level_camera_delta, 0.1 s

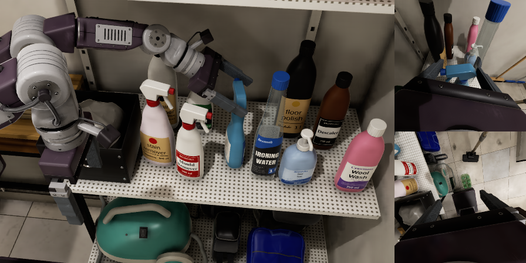R -202 597 395, 0 100 0, -10 0 -99, 110. L 115 677 720, 82 57 -11, -20 10 -98, 94. Camera 913, 0 75 66, 100 0 0

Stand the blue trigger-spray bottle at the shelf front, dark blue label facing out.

R500500500500500500500 L500499500500500500513
